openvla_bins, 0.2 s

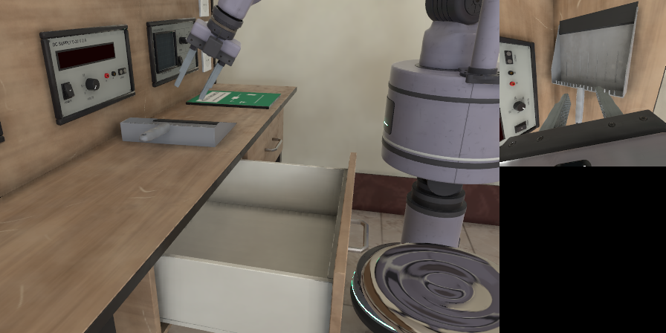R -137 -185 958, -49 74 45, 87 43 24, 51. Camera 1083, -1 -93 -37

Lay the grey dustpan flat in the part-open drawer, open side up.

118 140 119 103 139 134 117
